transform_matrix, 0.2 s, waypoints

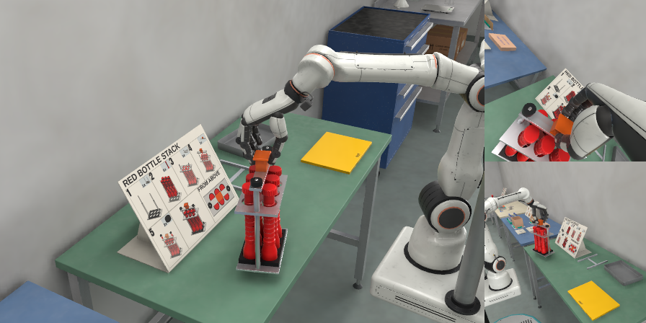R 496 275 343, 0 0 -100, 93 36 0, 27, tips 21 41 176, 30 89 179, 6 89 178, -17 82 173, -40 85 155. Base. Camera -154 1371 1052, 47 -73 -49, -84 -54 0
matrix: -0.357 0.934 0.001 0.496 0.934 0.357 0.001 0.275 0.001 0.001 -1.000 0.343; gripper: 0.027; thumb: 0.021 0.041 0.176; index: 0.030 0.089 0.179; middle: 0.006 0.089 0.178; ring: -0.017 0.082 0.173; little: -0.040 0.085 0.155
base: 0.000 0.000 0.000

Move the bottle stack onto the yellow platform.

matrix: -0.356 0.935 0.000 0.500 0.935 0.356 -0.002 0.243 -0.001 -0.001 -1.000 0.350; gripper: 0.008; thumb: 0.024 0.069 0.167; index: 0.029 0.068 0.172; middle: 0.006 0.081 0.174; little: -0.039 0.086 0.155
